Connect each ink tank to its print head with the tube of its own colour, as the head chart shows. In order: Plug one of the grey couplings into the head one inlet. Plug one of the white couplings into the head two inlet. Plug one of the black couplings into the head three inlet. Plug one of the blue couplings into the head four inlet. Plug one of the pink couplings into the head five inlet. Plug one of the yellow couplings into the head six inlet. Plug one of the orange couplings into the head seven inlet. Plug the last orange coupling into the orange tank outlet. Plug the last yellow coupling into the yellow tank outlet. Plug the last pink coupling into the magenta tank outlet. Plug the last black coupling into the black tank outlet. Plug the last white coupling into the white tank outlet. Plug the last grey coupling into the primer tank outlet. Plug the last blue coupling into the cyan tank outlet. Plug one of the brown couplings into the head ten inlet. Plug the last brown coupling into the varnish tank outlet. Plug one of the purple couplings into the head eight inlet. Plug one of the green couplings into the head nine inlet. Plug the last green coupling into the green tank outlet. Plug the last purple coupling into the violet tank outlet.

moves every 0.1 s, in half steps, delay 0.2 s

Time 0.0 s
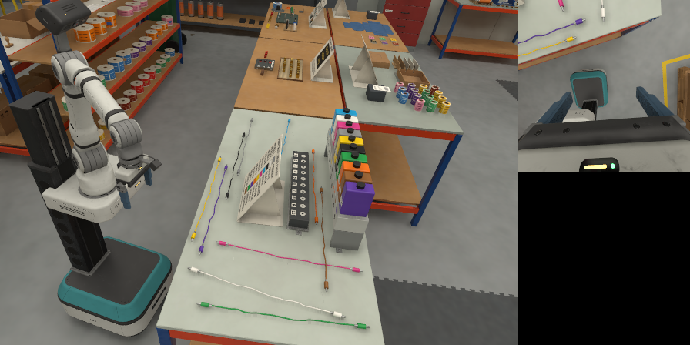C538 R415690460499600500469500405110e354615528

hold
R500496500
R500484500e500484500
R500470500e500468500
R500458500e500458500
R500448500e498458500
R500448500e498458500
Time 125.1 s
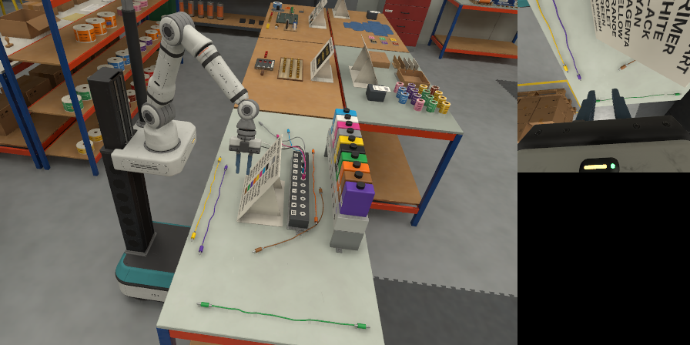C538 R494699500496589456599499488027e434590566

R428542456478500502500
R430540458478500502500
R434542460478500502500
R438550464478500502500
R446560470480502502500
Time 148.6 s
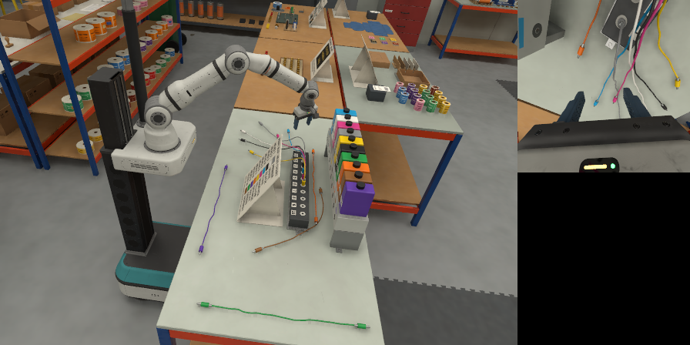C538 R570721634499596528411512456066e486628602

R524540514504532508500
R532554510504530508500
R538566502504528508500
R542572492504526506500
R542570490504524504500
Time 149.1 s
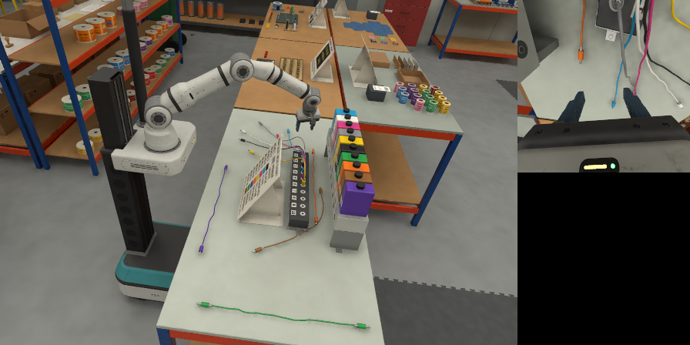C538 R577732639500595532401505487066e494641603

R536562492504520504500
R524544496502514504500
R514526496502508502500
R508510498
hold
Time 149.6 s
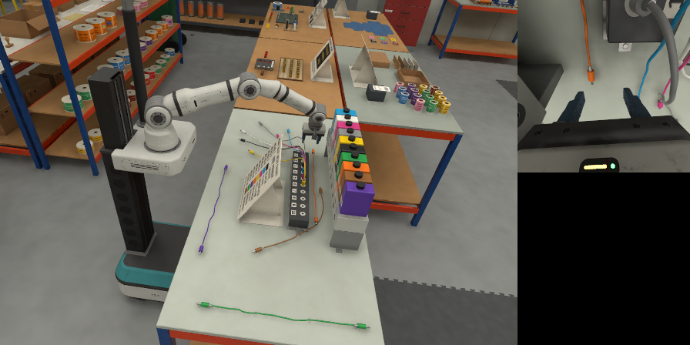C538 R586748637502594535400500506066e500658602

hold
hold
R498504500500502500500
R500510500
R500520500498504500500
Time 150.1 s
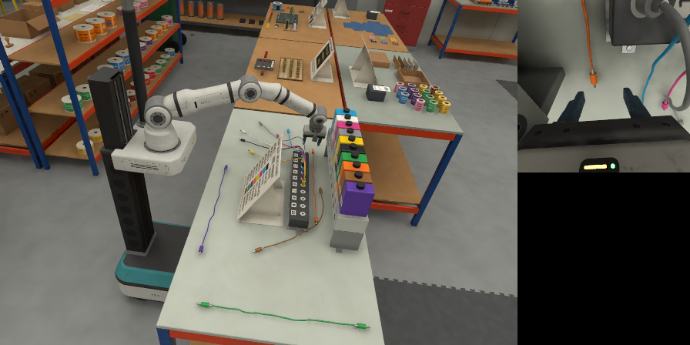C538 R587749637502594535400500507066e500658602

R500526500
R498530500500504500500
R498530500500504500500
R500530500
R500528500
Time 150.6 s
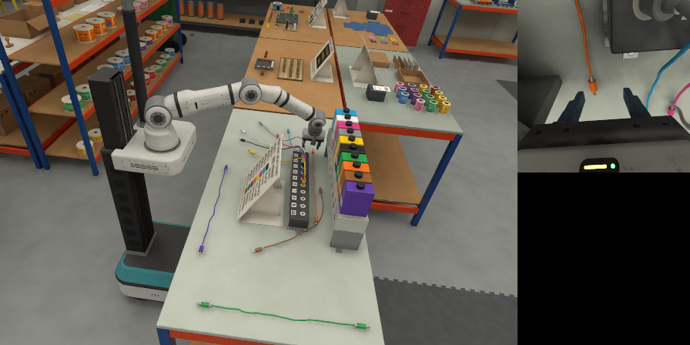C538 R586755637503594535400500510066e501661602

R500522500
R500514500
R500506500
hold
hold
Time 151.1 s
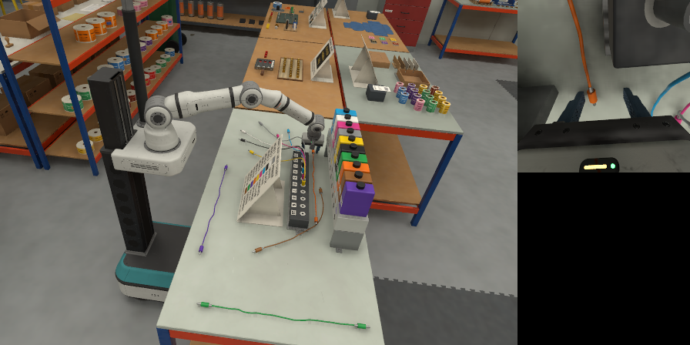C538 R587761637503594534401500510066e502666603

hold
R498500500500502500460
R498500500500502500460
R500498500500500500460
hold
R500500500500500500460
